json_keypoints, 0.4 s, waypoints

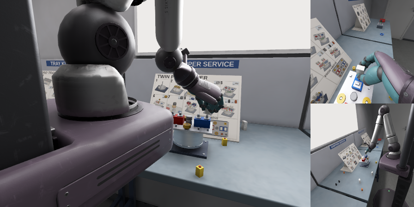R 451 -54 164, 53 17 -83, 31 -95 0, 11, tips 16 34 124, 24 59 126, 7 60 125, -10 42 56, -22 42 51. Base. Camera -107 -240 311, 78 58 -23, 60 -80 1
{"arm": {"points": [387.0, -73.7, 264.2, 446.0, -39.0, 164.4, 455.3, -68.1, 164.5], "thumb": [15.5, 34.1, 124.2], "index": [24.2, 59.3, 125.6], "middle": [6.5, 59.8, 125.4], "ring": [-10.1, 42.2, 56.3], "little": [-21.8, 41.7, 51.2]}, "base": [0.0, 0.0, 0.000]}

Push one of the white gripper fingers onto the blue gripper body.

{"arm": {"points": [386.1, -71.7, 260.9, 447.8, -42.9, 161.6, 453.6, -62.0, 161.6], "thumb": [17.6, 54.9, 115.9], "index": [22.0, 47.8, 121.6], "middle": [5.7, 49.0, 120.4], "ring": [-10.6, 41.7, 56.7], "little": [-21.2, 40.9, 51.9]}, "base": [-0.1, 0.1, 0.001]}
